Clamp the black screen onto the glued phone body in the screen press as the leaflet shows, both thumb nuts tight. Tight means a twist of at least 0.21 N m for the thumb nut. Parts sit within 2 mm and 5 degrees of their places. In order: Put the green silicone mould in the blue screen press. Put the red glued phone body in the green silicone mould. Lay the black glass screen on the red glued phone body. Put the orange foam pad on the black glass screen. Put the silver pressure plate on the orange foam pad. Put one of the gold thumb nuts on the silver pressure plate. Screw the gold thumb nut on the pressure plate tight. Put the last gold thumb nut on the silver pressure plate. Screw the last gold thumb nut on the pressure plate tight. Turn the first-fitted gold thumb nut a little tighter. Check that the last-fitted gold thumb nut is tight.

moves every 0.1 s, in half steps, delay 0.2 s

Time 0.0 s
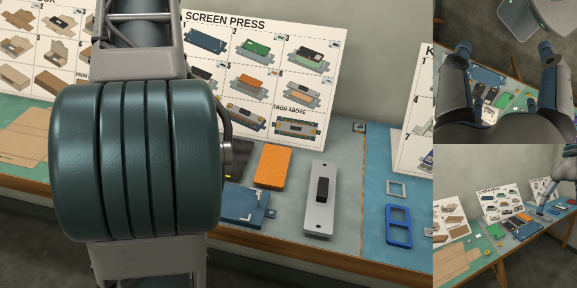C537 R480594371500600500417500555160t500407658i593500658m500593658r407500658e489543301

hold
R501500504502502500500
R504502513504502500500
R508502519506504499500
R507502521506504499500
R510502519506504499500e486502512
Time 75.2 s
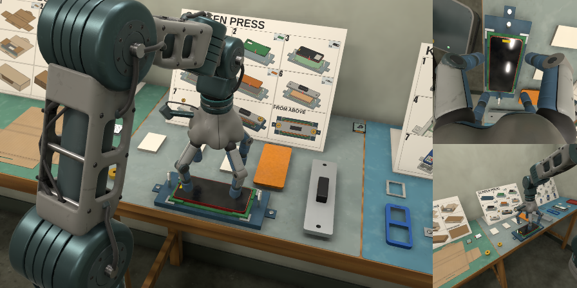C537 R503643416500600500577500564113t500434657i566500658m500566658r434500657e470548358

R526496519500466500500
R524496519500470500500
R520496517500476500500
R519498512500480500500
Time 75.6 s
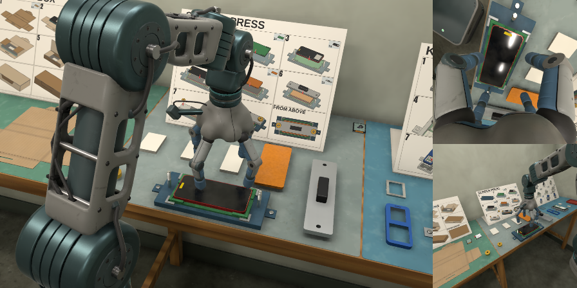C537 R507642419500600500561500579113t500434657i566500658m500566658r434500657e475550362

R517498512500480500500
R517498512500480500500
R519498512502480500500
R518500514502480500500
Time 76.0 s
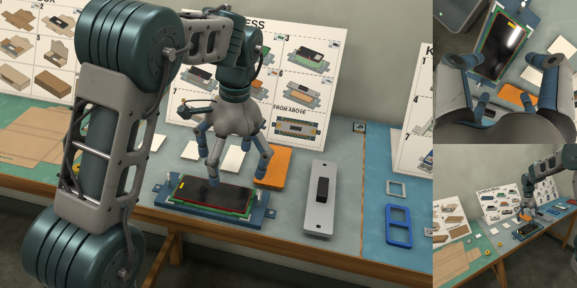C537 R511641422500600499548501588113t500434657i566500658m500566658r434500657e478552364

R518500514500480500500
R524498519500474500500
R530498522500466500500
R533500524500462498500
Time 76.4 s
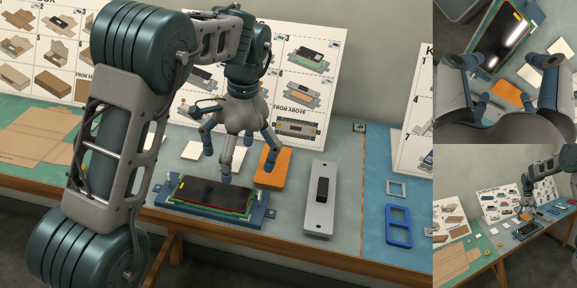C537 R515641425500600500533501594113t500434657i566500658m500566658r434500657e482554366

R533504526500462498500
R533506528502462500500
R536510531502462500500
R538512531500464500500
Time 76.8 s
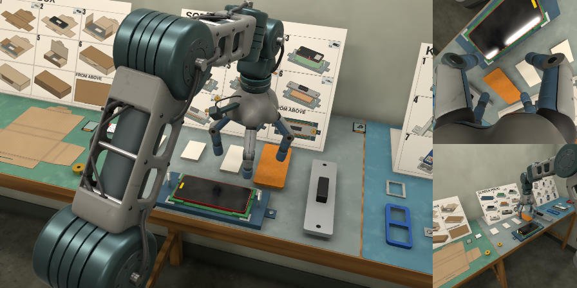C537 R522641431500600499506501600113t500434657i566500658m500566658r434500657e488560371

R538514531500464500500t500499500i501500500m500501500r499500500
R535516527502466500500
R530516520502468498500
R522516517502472498500
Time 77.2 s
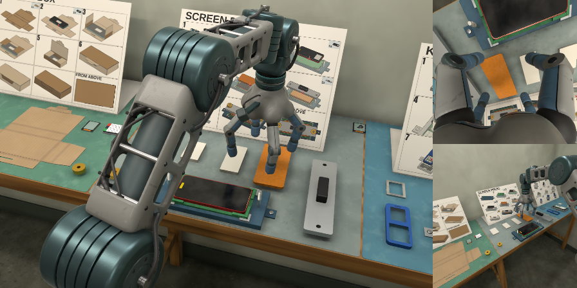C537 R530644437499600499478501597114t500434657i566500658m500566658r434500657e495569377

R516518514500476500500
R515520510500480500500
R511522507500482498500
R506522503502488498500
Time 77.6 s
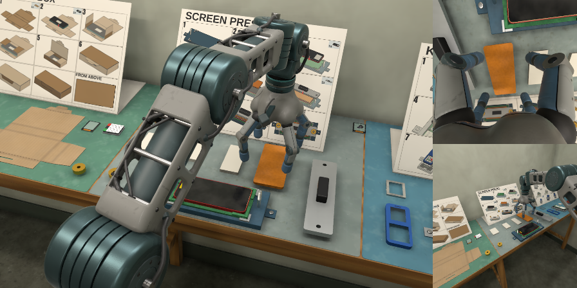C537 R535648441500600499458500591114t500433657i566500658m500567658r434500657e499575380

R504520500502492500500
R502514500
R500510500
R498506500
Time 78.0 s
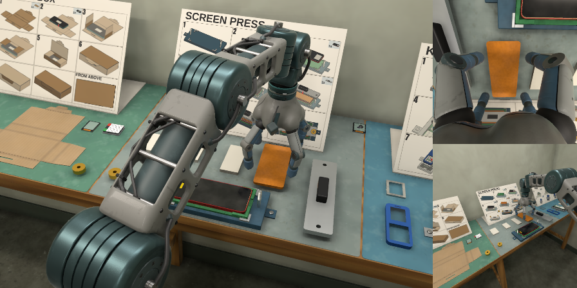C537 R536653441500600500451500587114t500433657i566500658m500567658r434500657e500576380

R500502500
hold
hold
hold
hold
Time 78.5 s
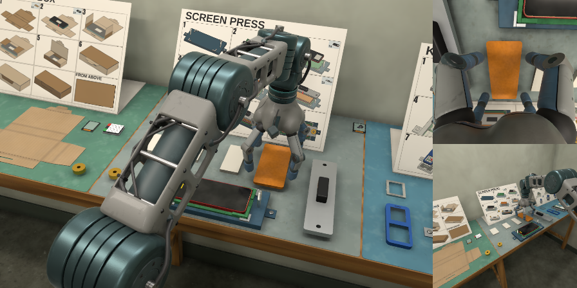C537 R536654441500600500451500587114t500433657i566500658m500567658r434500657e500576380

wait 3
R500506500
R502512498
R502516498
R502516498
R500512500
R500508500
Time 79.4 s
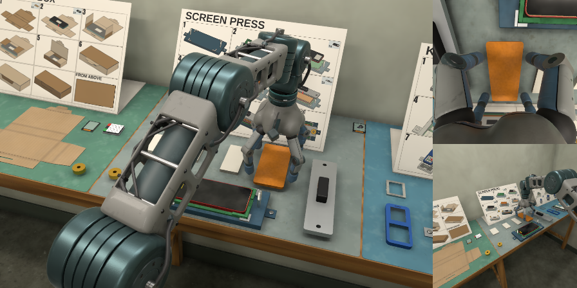C537 R537656441500600500451500587114t500433657i566500658m500567658r434500657e500577380

R500504500
R500504500
hold
Rt500503500i497500500m500497500r504500500
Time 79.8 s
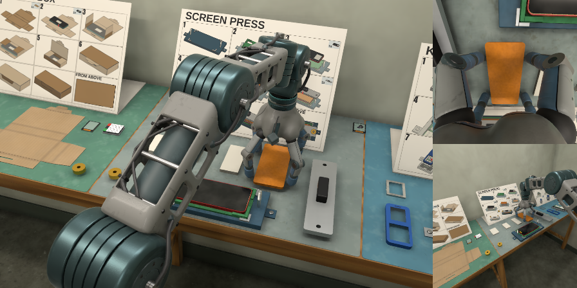C537 R537658441500600500451500587114t500433657i566500658m500567658r434500657e500577381

Rt500507500i491500500m500491500r510500500
Rt500503500i497500500m500497500r504500500
Rt500508500i490500500m500489500r510500500
Ri495500500m500495500r505500500
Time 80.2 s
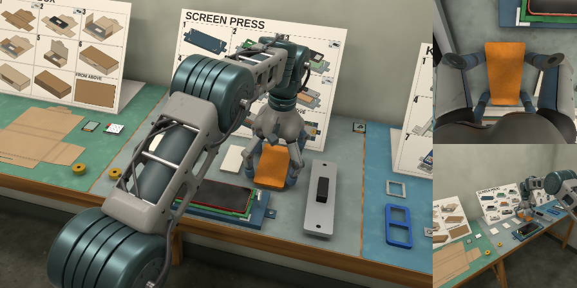C537 R537658441500600500451500587104t500438657i561500658m500562658r440500657e500577381

Rm500500499r501500500
Rt500502500i496500500m500495500r505500500
Rt500505500i489500499m500487499r513500499
Rt500509499i483500498m500479498r520500498
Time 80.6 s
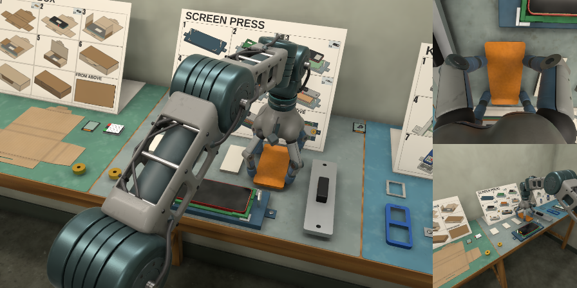C537 R537658441500600500451500587097t500443657i557500658m500559658r442500658e500577381

Rt500510499i483500497r520500497
hold
Ri485501498r519501497
Ri485501498r518501497
Ri485501498m499481497r518501497
Ri485501498m499481497r518501497
R500498500
R500494500i485501498m499483498r518501498
R500490500i485501498m499483498r518501498
R500488500i485501498m499483498r518501498
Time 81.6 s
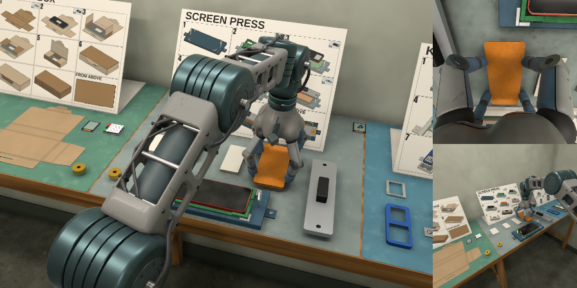C537 R537658441500600500451500587095t500444657i556500657m500558658r443500657e500577381

R500488500i485502498m499482498r518502498
R498488498i485502498m499482497r518502497
R498488498i485502498m498482497r518502497
R500488498i485502498m498482498r518502498
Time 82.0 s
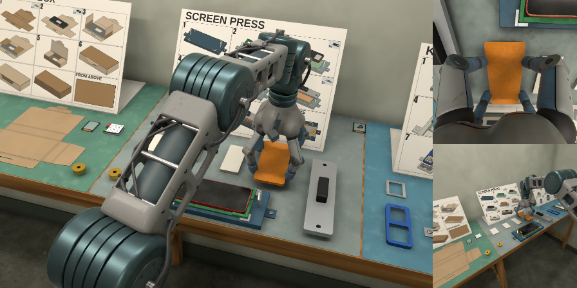C537 R536655441500600500451500587095t500444657i556500657m500558658r443500657e500576380

R500492500i485502498m498483498r518502498
R500496500i485502498m498483498r518502498
Ri485502498m498482498r518502498
Ri485502498m498482497r518502497
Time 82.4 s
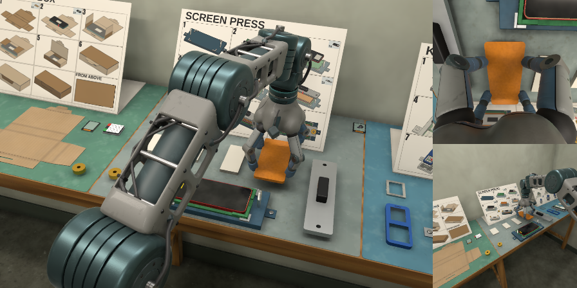C537 R536653441500600500451500587095t500444657i556500657m500558657r443500657e500576380

Ri485502498m498482497r518502497
R500494498500502500500i485503498m498482498r518502498
R500484498500504500500i485503498m498483498r518503498
R497478496500508500500i485503498m498483498r518503498
R493478493498512500500i485503498m498482498r518503498
R491478493498514500500i486503498m497482498r518503497
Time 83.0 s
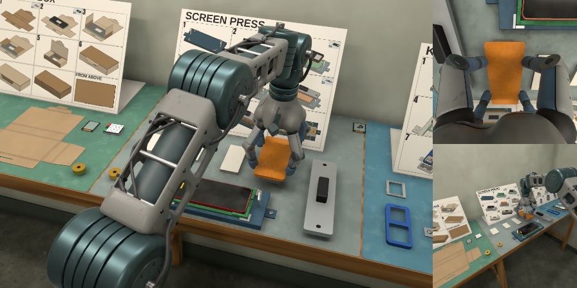C537 R536651440500600500454500589095t500444657i556500657m500558657r443500657e499574379

R491480491500516500500i486503498m497482498r518503497
R490484487500520500500t500508499i486503498m497482498r518503497
R486484486500524500500i486503498m497483498r518503497
R478484485500528500500i486503498m497483498r518503498
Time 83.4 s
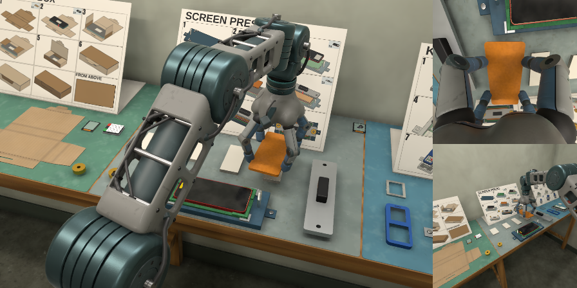C537 R534646438500600500467500594095t500444657i556500657m500558657r443500657e497570377

R472486482500532500500i486503498m497483498r518503498
R472488482500532500500i486503498m497483498r518503498
R476492485498526502500i486503498m497482497r518503497
R479494489498522502500i486503498m497482497r518503497
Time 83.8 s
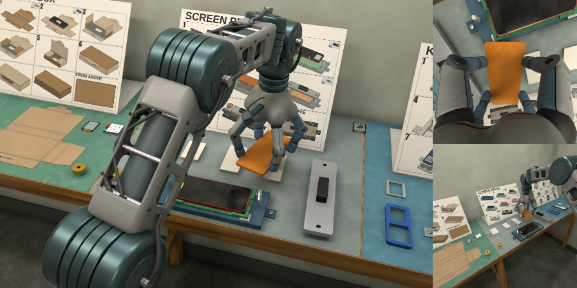C537 R529643435501600500487500599095t500444657i556500657m500558657r443500657e492564374

R483494488500522500500i486503498m497483498r518503497
R481494488500522500500i486503498m497483498r518503497
R480494485500520500500i486503498m497483498r518503497
R479496487500520500500i486503498m497483498r518503497
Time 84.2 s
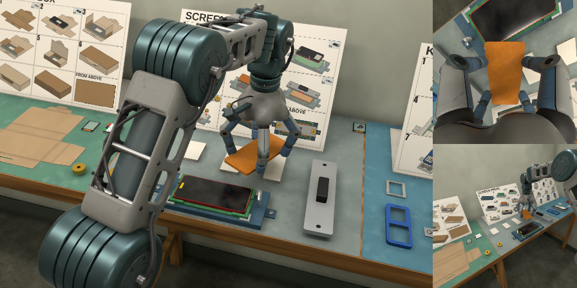C537 R525642432500600500504500600095t500444657i556500657m500558657r443500657e489560372

R481494488500522500500i487503498m497483498r518503497
R483496488498522502500t500507499i487504498m497483498r518503497
R483498490500520502500i487504498m497483498r518504498
R481498490500518500500i487504499m497483498r518504498
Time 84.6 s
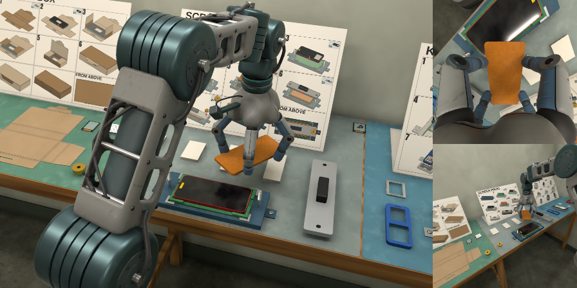C537 R520641430500600500520500598095t500444657i556500657m500558657r443500657e486557369

R481496488500518500500i487504499m497483498r518504498
R480498485500524500500i487504499m497483498r518504498
R476500479500532500500i487504498m497483498r518504497
R473500476500534500500i487504498m496483498r518504497
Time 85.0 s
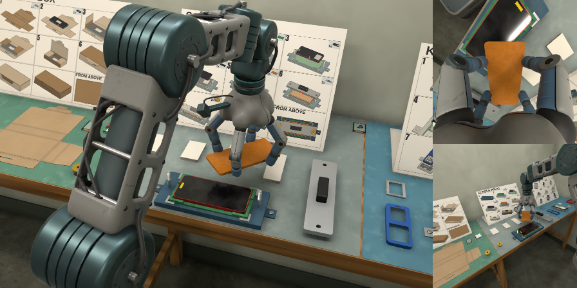C537 R516641427500600500535500594095t500444657i556500658m500558657r443500657e482555367

R476500481498528500500i487504498m496483498r518504497
R482502484498522502500i487504499m496483498r518504498
R484502486500520502500i487504499m496483498r518504498
R484500484500520500500i487504499m496483498r518504498
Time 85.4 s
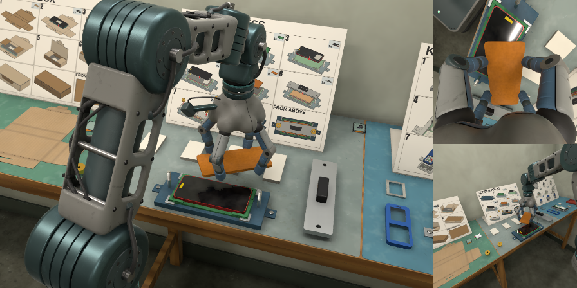C537 R511641422500600500556500583095t500444657i556500657m500558657r443500657e478552364

R484500486500520500500i487504498m496483498r518504497
R484502486500520500500i487504498m496483498r518504498
R486502486500520500500i487504498m496483498r518504498
R482504484500524500500i488504499m496483498r518504498
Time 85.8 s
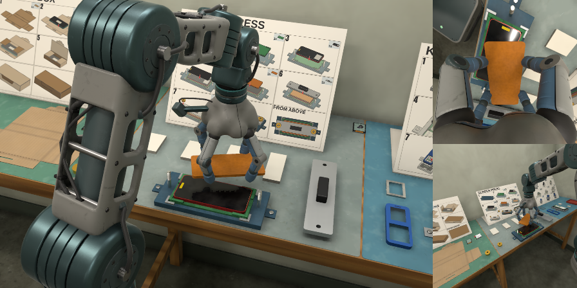C537 R508642420500600500567500574095t500444657i556500658m500558657r443500657e475550361

R478504479498528500500i488504499m496483498r518504498
R478506479498530500500i488504499m496483498r518504498
R484506484500526500500t500506500i488505499m496483498r518504498
R489510489500520500500i488505499m496483498r518505498
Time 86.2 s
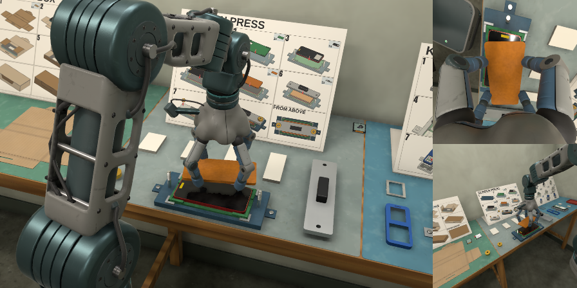C537 R504643416500600500580500560095t500444657i556500658m500558657r443500657e471548358

R493516493500516500500i488505498m496483498r518505497
R495520495500512500500i488505498m496483498r518505497
R497522496500508500500i488505498m496483498r518505497
R499522496i488505498m496483498r518505497
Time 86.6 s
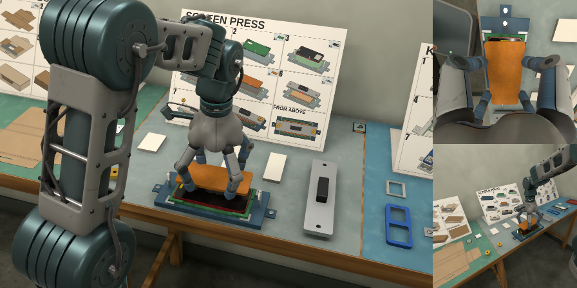C537 R502646414500600500587500549095t500444657i556500657m500558657r443500657e470548358

R500522498i488505498m496483498r518505497
R500518500i489505499m496483498r518505498
R500514500i489505499m496483498r518505498
R500510500i489505499m495483498r518505498
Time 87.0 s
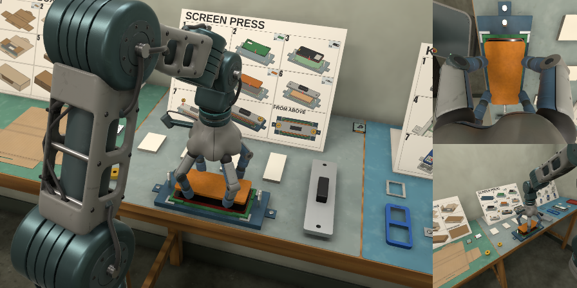C537 R502650413500600500588500547095t500444657i556500657m500558657r443500657e471549360

R500508500i489505499m495483498r518505498
R500506500i489505499m495483498r518505498
Ri489505499m495483498r518505498
Ri489505499m495483498r518505497
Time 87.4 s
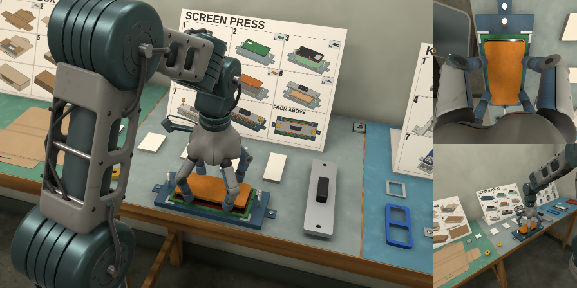C537 R501652414500600500588500547095t500444657i556500657m500558657r443500657e471549360

Ri489505499m495483498r518505497
Ri489505499m495483498r518505497
Ri489505499m495483498r518505498
Ri489505499m495483498r518505498
Ri489505499m495483498r518505498
Ri489505499m495483498r518505497
Ri489506499m495483498r518505497
Ri489506499m495483498r518505497
Ri489506499m495483498r518506497
R500502500i489506499m495483498r518506497
R500504500500502500500t499505499i489506499m495483498r518506497
Ri489506499m495483498r518506498
Ri490506499m495483498r518506498
Ri490506499m495483498r518506498
